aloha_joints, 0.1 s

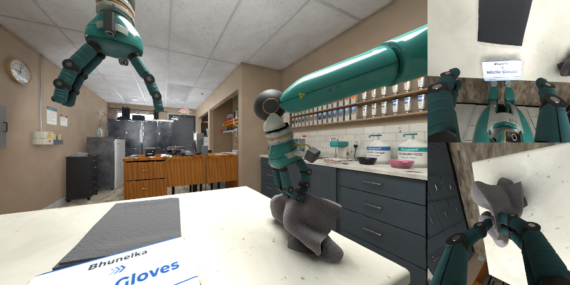R joints 101 73 -94 104 -94 92 140, 464 -355 975, 1 -39 -92, -1 92 -39, 7, tips 0 -19 146, 12 5 147, -12 6 147. L joints 118 39 -72 67 -72 106 -33, 504 53 1183, 0 0 -100, 0 -100 0, 126, tips 0 75 145, 12 -74 147, -12 -74 147. Torso joints 477. Head -20 0. Camera 193 -30 1104, 94 -33 0, -33 -94 0
[2.066, 0.677, -1.249, 1.170, -1.254, 1.851, -0.570, 1.00, 0.000, 0.075, 0.145, 0.012, -0.074, 0.147, -0.012, -0.074, 0.147, 1.759, 1.273, -1.635, 1.813, -1.635, 1.601, 2.451, 0.05, 0.000, -0.019, 0.146, 0.012, 0.005, 0.147, -0.012, 0.006, 0.147, 0.477, -0.341, -0.004]

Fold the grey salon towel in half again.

[2.066, 0.677, -1.249, 1.170, -1.254, 1.851, -0.570, 1.00, 0.000, 0.075, 0.145, 0.012, -0.074, 0.147, -0.012, -0.074, 0.147, 1.741, 1.141, -1.661, 1.810, -1.684, 1.641, 2.581, 0.00, 0.000, -0.004, 0.141, 0.012, -0.005, 0.143, -0.012, -0.004, 0.142, 0.477, -0.341, -0.004]
